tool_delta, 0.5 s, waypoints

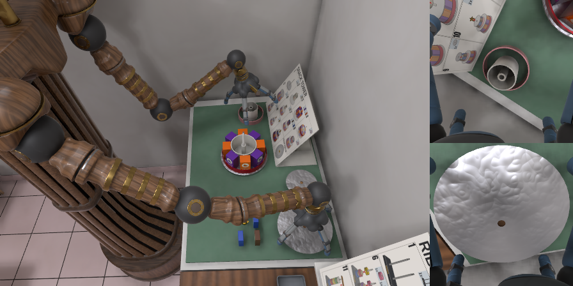R 257 1161 434, 0 100 0, 86 0 50, 195, tips 0 -125 170, 125 0 169, 0 125 169, -125 0 170. L 90 1045 1037, 25 97 3, -24 10 -97, 195, tips 0 136 163, 121 0 174, 0 -121 173, -136 0 163. Base. Camera 1195, -7 79 60, 100 9 0

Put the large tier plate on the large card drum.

R501500504500500500500t500487492i486500507m500486507r514500507 L500500500500500500499t500501499i501500499m500500500r500500500 B500500500
